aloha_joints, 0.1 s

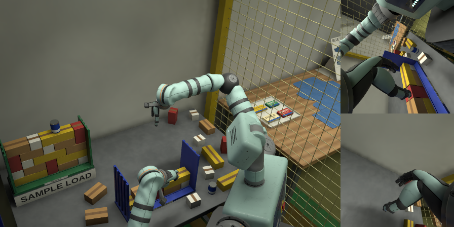R joints 131 66 -98 99 129 -118 151, 547 -220 277, 5 10 -99, 57 -82 -6, 62, tips 13 2 105, 18 76 105, 3 77 106. L joints 59 34 -20 128 120 -102 0, 373 14 177, 25 -31 -92, 39 90 -20, 62, tips 13 -2 104, 18 -76 105, 3 -76 105. Torso joints 197. Base. Camera 11 903 1188, 31 -75 -58, -91 -42 5
[1.038, 0.591, -0.353, 2.231, 2.101, -1.783, -0.005, 0.77, 0.013, -0.002, 0.104, 0.018, -0.076, 0.105, 0.003, -0.076, 0.105, 2.294, 1.149, -1.705, 1.723, 2.251, -2.060, 2.639, 0.77, 0.013, 0.002, 0.105, 0.018, 0.076, 0.105, 0.003, 0.077, 0.106, 0.197, 0.000, 0.000, 0.000]

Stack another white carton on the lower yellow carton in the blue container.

[0.992, 0.483, -0.444, 2.277, 2.012, -1.785, -0.075, 0.77, 0.013, -0.002, 0.104, 0.018, -0.076, 0.105, 0.003, -0.076, 0.105, 2.292, 1.149, -1.705, 1.725, 2.246, -2.060, 2.639, 0.78, 0.013, 0.001, 0.105, 0.018, 0.076, 0.105, 0.003, 0.077, 0.106, 0.197, 0.000, 0.000, 0.000]
